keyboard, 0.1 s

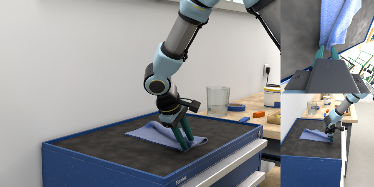R 143 307 1041, 40 82 41, 57 -57 59, 25. Camera 1297, 0 16 99, 100 -1 0

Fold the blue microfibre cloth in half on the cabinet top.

> a4 r8 s3 k2 j2 z3
